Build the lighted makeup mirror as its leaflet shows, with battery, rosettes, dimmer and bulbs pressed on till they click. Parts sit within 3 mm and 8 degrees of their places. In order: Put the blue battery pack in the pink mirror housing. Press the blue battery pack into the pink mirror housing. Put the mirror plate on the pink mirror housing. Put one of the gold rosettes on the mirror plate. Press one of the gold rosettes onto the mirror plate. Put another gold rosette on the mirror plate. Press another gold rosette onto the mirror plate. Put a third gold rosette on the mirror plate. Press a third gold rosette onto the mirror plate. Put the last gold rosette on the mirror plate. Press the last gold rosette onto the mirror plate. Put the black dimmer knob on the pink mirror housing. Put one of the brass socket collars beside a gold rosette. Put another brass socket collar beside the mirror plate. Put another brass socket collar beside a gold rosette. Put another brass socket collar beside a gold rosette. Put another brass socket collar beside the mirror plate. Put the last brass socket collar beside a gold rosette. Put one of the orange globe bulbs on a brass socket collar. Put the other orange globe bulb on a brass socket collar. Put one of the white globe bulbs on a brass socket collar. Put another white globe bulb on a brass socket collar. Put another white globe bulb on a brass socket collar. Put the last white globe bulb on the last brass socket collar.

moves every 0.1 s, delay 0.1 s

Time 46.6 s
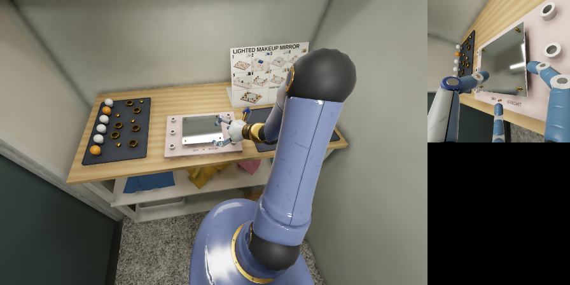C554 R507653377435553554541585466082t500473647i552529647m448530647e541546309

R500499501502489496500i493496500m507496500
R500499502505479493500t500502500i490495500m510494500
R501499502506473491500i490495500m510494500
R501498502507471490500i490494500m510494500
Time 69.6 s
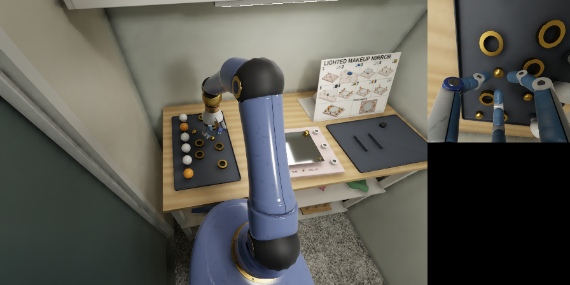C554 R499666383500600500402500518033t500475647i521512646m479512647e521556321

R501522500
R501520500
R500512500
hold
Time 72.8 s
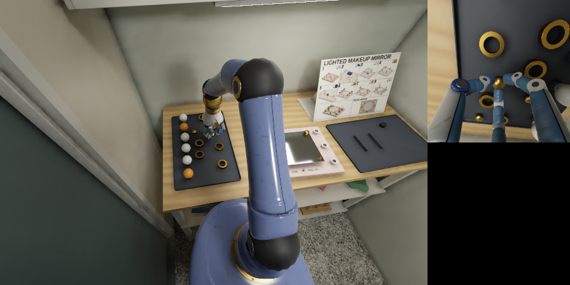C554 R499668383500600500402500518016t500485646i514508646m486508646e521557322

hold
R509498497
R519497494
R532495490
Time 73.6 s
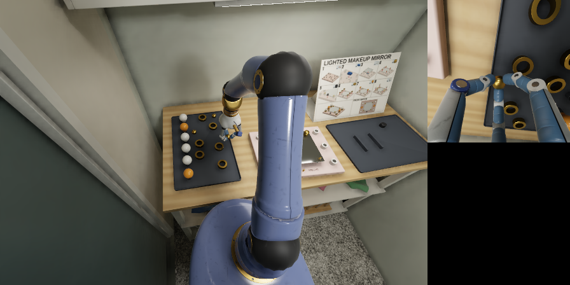C554 R520665377500600500402500518016t500485646i514508646m486508646e530551316

R552493484
R553493484
R553492484
R552493484e515494487
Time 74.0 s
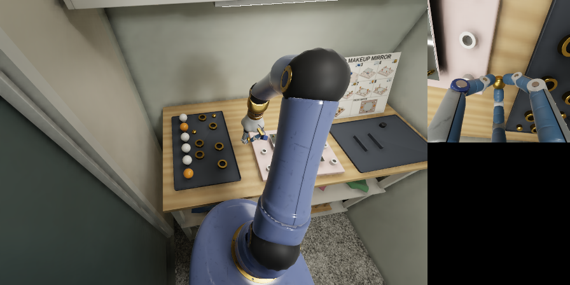C554 R542663370500600500402500518016t500485646i514508646m486508646e539546309

R552493484
R553493484
R553492484
R552493484
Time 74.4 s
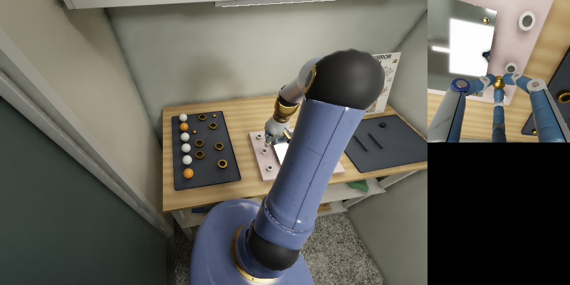C554 R565659363500600500402500518016t500485646i514508646m486508646e547544304

R552493485
R552493485
R551493484
R552493484
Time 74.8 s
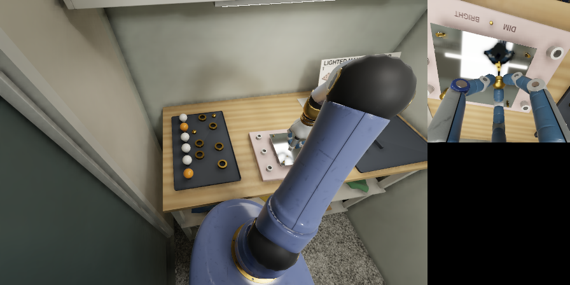C554 R587656356500600499402500518016t500485646i514508646m486508646e554544300

R552494484
R550497485
R545502486
R530510491
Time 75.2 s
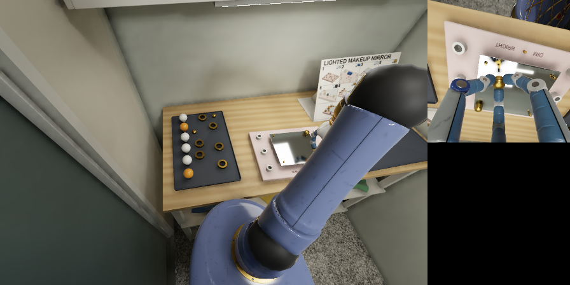C554 R608655349499600499402500518016t500485646i514508646m486508646e563546298

R514515496
R503511500
hold
R500500500500501499500
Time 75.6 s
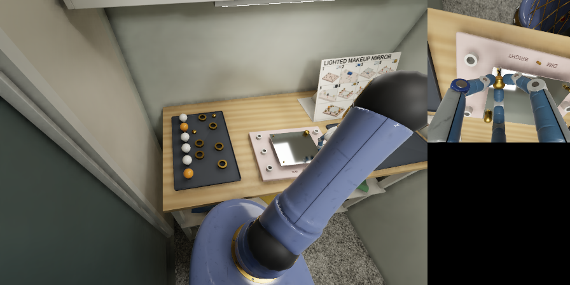C554 R614659347500600499402500518016t500485646i514508646m486508646e568549299

hold
hold
R499503500
R498507499
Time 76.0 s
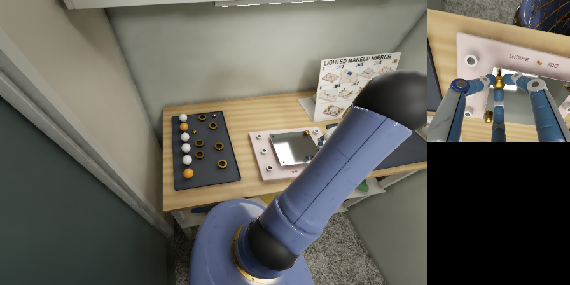C554 R614659347500600499402501519016t500485646i514508646m486508646e568549299

R498509499
R500508500
R500505500
R500502500
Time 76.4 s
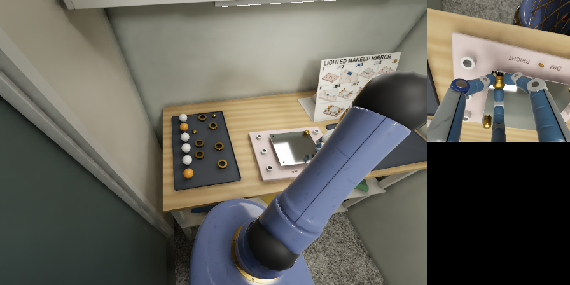C554 R613663347500600499402500519016t500485646i514508646m486508646e569550300

hold
hold
R500501500
R500503500
R500503500
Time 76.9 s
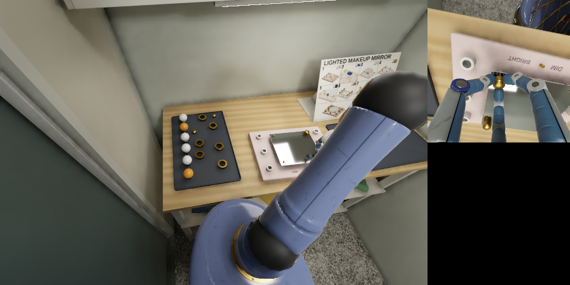C554 R613663347500600499402500519016t500485646i514508646m486508646e569551301

R500503500
hold
Rm516491491
hold
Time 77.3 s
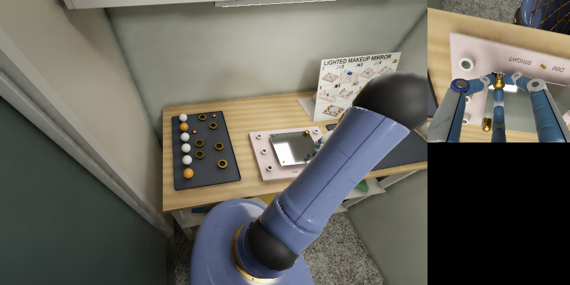C554 R613664347500600499402500519015t500485646i514508646m486508645e569551301

hold
Rt500507497i491495496m508495496
Rt500501500i500500501m501500500
Rt500499500i501500500m500501500
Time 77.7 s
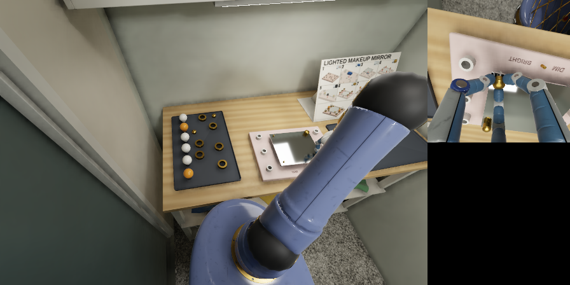C554 R613664347500600499402500519016t500485646i514508646m485508646e569551301

Rt500499500i501501500m499501500
Rt500498499i502501499m499501499
Rt500498500i502501500m498501500
Rt500494500i505503500m495503500
Rm494504501
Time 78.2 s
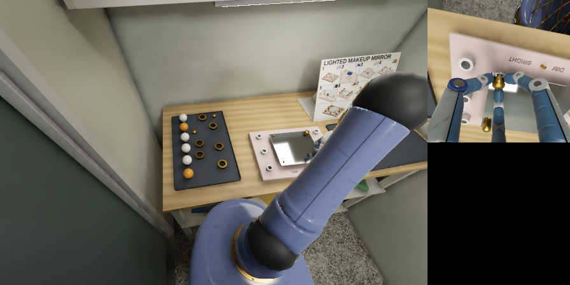C554 R613665347500600499402500519022t500481646i516510646m483510646e569551301

Ri504502501m494504501
Rm495503501
R500494500
R500484500
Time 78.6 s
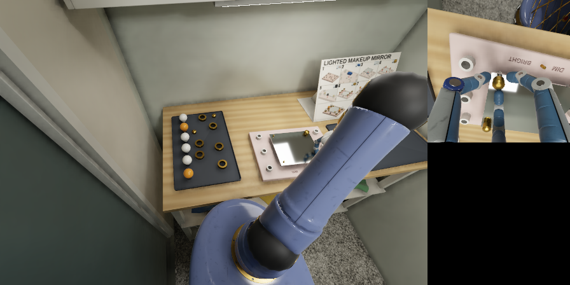C554 R613664347500600499402500519033t500477646i520512646m477513646e569551301

R495481501m501499500
R485489502m503498500
R483498503
R488504502
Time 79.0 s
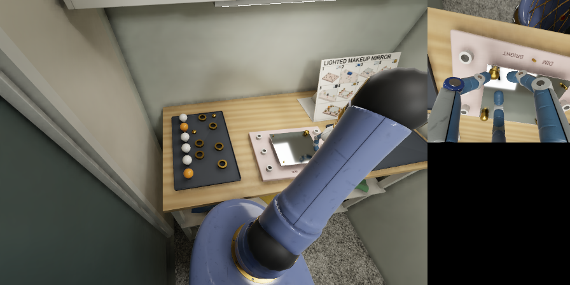C554 R609659348501600499402501519033t500476646i521512647m478513647e566548299

R495506501
R498508500
R500506500
hold
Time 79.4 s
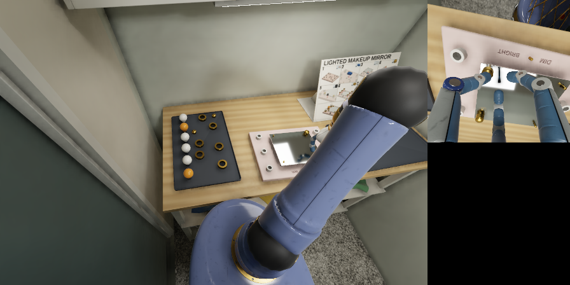C554 R608661348501600499402501519031t500477646i521512647m479512647e565548300

Rt500498501
R499504500
hold
R499501500t500497502
R500495500
R497490501t500497502
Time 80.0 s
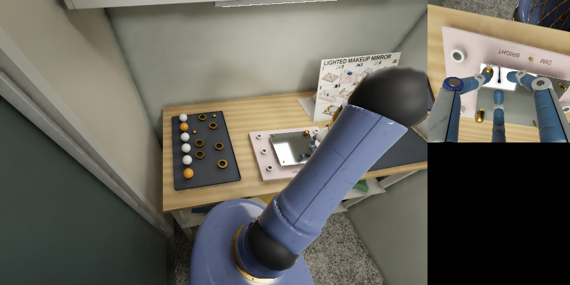C554 R608661348501600499402501519032t500477646i521512647m479512647e565548300

R492486502t500499500
R481487506500501500500t500501499
R467490511500502500500
R456495515500503500500
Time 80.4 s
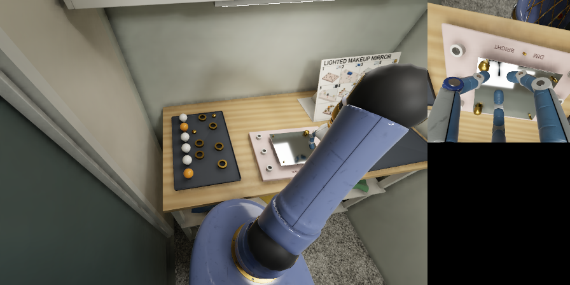C554 R604656349501600499402501520033t500474647i521512647m479512647e562546298

R451499516500503501500
R449502517500502501500
R448502518500502501500
R449502517500503501500
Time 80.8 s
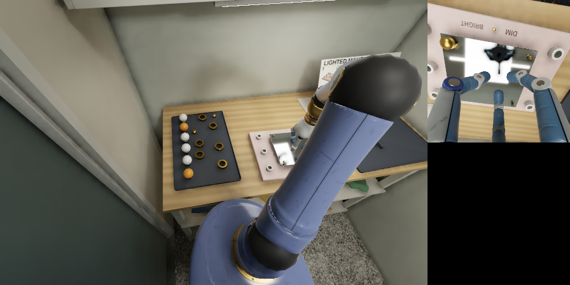C554 R584655356501600499403501523033t500475647i521512647m479512647e553543299

R450502517500503500500
R448502517500503500500
R448503517500503501500
R449503517500503501500
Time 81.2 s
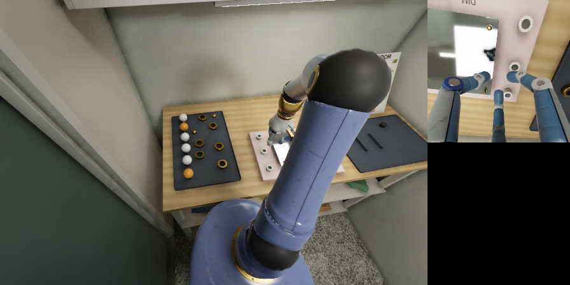C554 R562656364501600499404501528033t500475647i521512647m479512647e546543302

R449502517500503501500
R449502517500503501500
R449503516500503501500
R449502517501503500500
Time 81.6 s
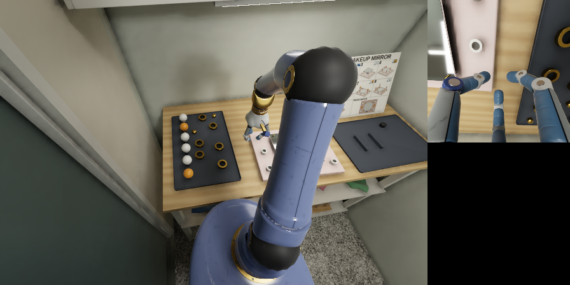C554 R540657371501600499405501532033t500475647i521512647m479512647e538545307

R448502517501503500500
R449502517500503501500
R449503517500503501500
R450503517501503500500
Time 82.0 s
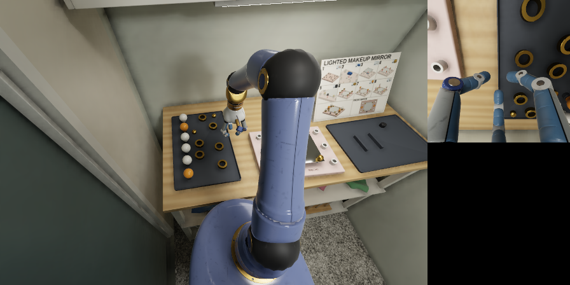C554 R518658379501600499407501537033t500475647i521512647m479512647e530549313

R449502517501503500500
R448502517
R448503517500502501500
R450505516500502501500
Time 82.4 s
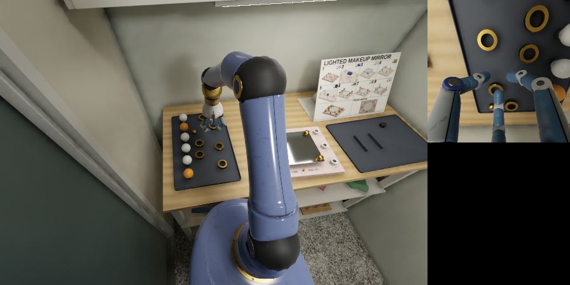C554 R497659386501600499408501540033t500475647i521512647m479512647e520556320

R454508515501502501500
R465513512
R481517506
R495515502
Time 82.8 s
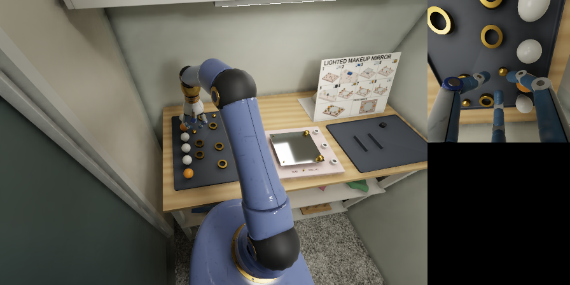C554 R478663393501600499410501543033t500475647i521512647m479512647e510566326

R500508500
hold
R501499500500501500500
R501499500
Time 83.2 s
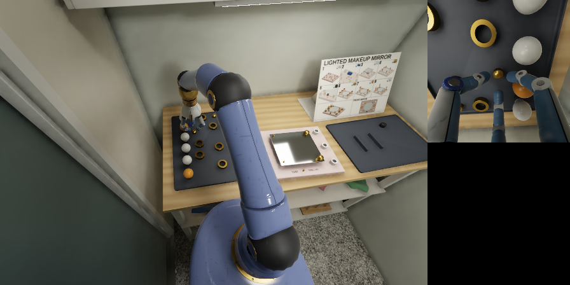C554 R476667393500600499410500543033t500475647i521512647m479512647e509568328

hold
R500504500
R501512501
R502518501
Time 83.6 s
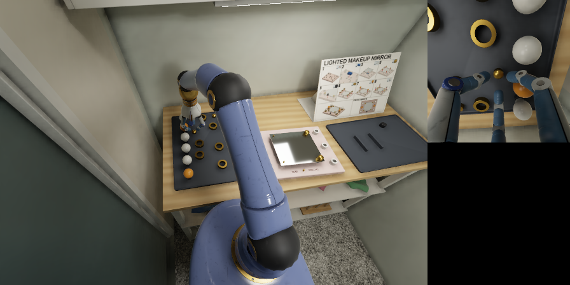C554 R476667393500600499410501544033t500475647i521512647m479512647e508568328

R501521500
R500517500
R500508500
hold
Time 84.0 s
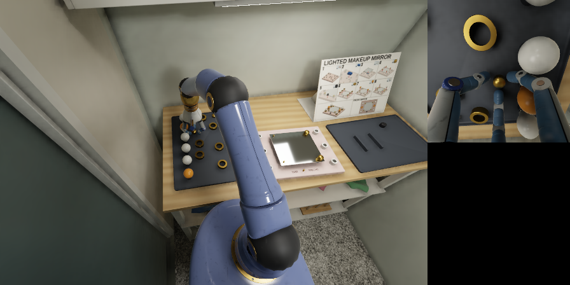C554 R476675393500600499410501544033t500475647i521512647m479512647e508572330

hold
hold
R500502500i501501500
Rm499501500
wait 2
R500500500m499501501
R500499500
hold
R500499500
hold
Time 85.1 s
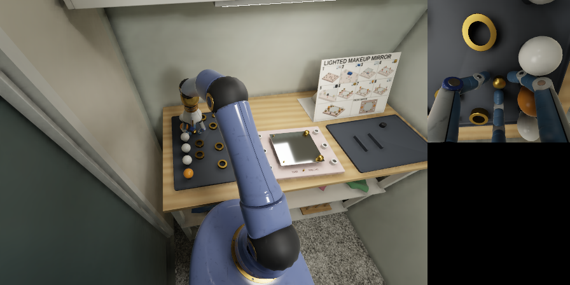C554 R476675393500600499410501544034t500475646i522512646m479513647e508572330

hold
Rt500505500i496498500m505497500
hold
Rt500505500i496498500m505497500
Rt500505500i496497500m505497500
Rt500505500i496497500m505497500
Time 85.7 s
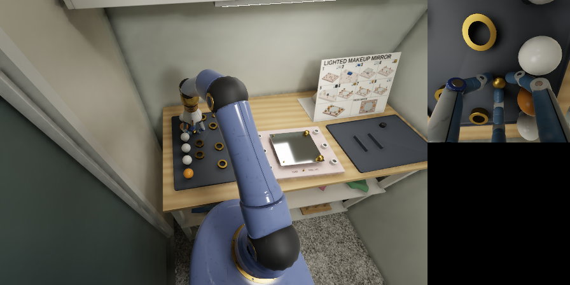C554 R476675393500600499410501544025t500480646i518511646m483510647e508572330

Rt500505500i496497500m505497499
Rt500502499i497498499m504497498
Rt500507496i489494494m511493494
Rt500513493i483490489m517490489
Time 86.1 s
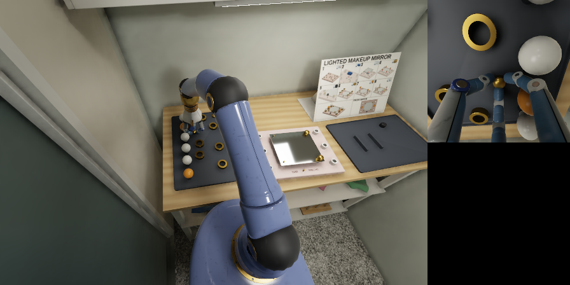C554 R476675393500600499410501544018t500484647i516509647m486509647e508572330

Rt500515492i481490488m519489488
Ri482490490
Ri483491490m518490489
R501497500
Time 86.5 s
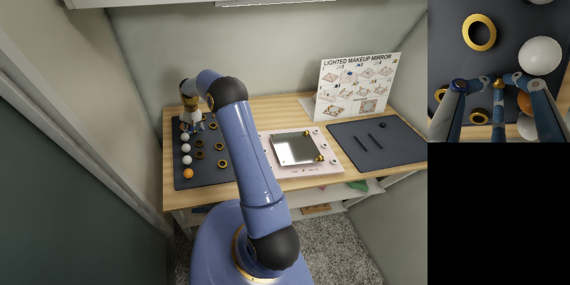C554 R476675393500600499410501544015t500485646i515508646m487507646e508572330

R501492500
R500487500
R500484500
R500486499
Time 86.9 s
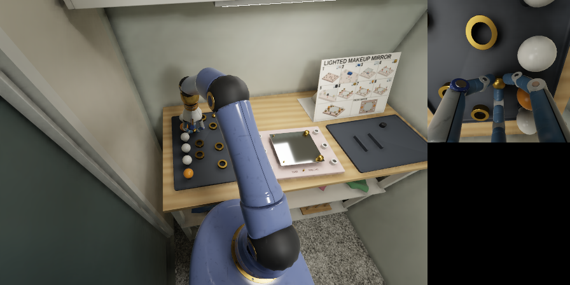C554 R477672393500600499410500544015t500485646i515508646m487508646e508570329

R500492499
hold
hold
hold
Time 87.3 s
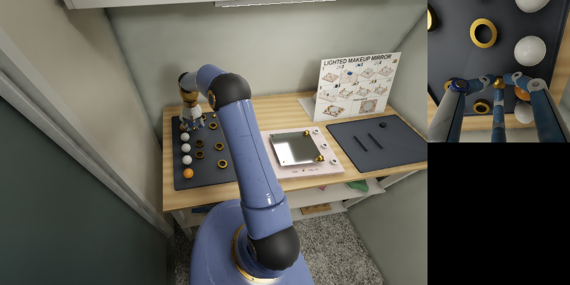C554 R476668393500600499410501544015t500485646i515508646m487508646e509569328

R509499499500502500500
R519497497500503500500e506490495
R533494495500503500500
R542492493500503500500
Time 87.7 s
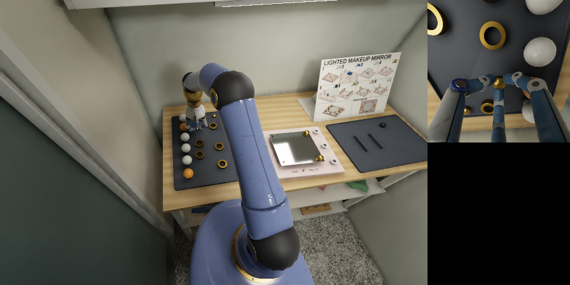C554 R482668392500600500411500546015t500485646i515508646m487508646e510567327

R550491493500504500500
R553491492500504500500
R554491492500504499500
R553491492499504499500
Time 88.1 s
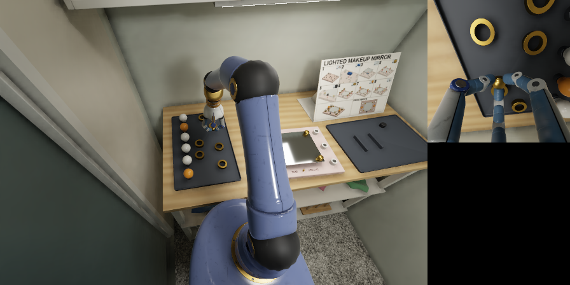C554 R503664389500600500414500551015t500485646i515508646m487508646e520559323

R553491492499505500500
R553491492500505500500
R554491492500504499500
R553491492499504499500
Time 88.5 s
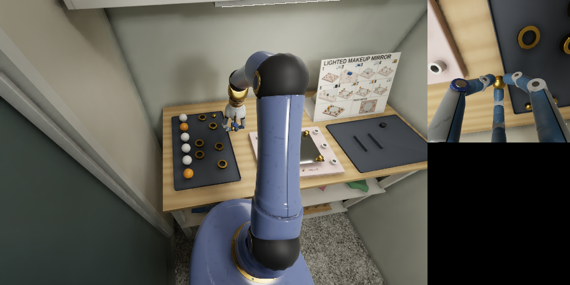C554 R526660385500600500417500556015t500485646i515508646m487508646e530553318

R553491492499505500500
R554492492500505500500
R553492492500504499500
R552492492500503499500
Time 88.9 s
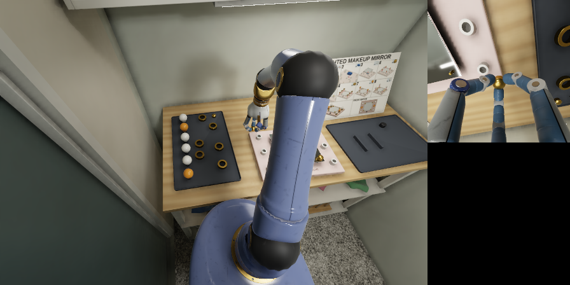C554 R548657382500600500421500562015t500485646i515508646m487508646e539550314

R551495492500503500500
R547500493500503500500
R530509496
R513515498
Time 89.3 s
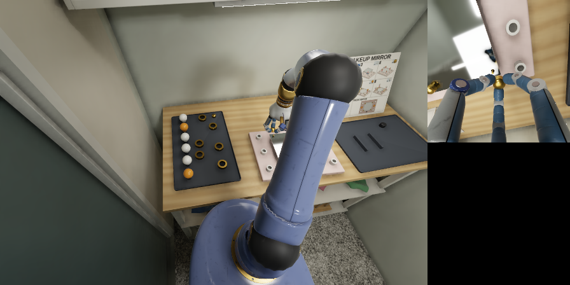C554 R569656378500600500424500565015t500485646i515508646m487508646e547550312

R503511500
R500504500
hold
hold
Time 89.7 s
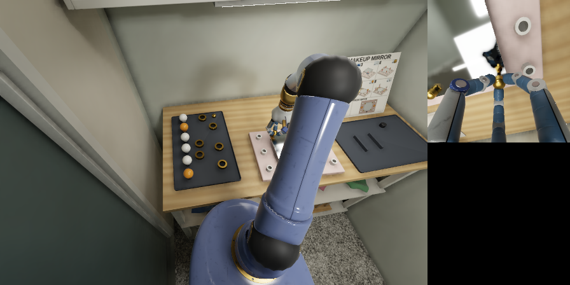C554 R570660378500600500424500565015t500485646i515508646m487508646e549551314

hold
R500504499
R499508499
R499509499
R500508500
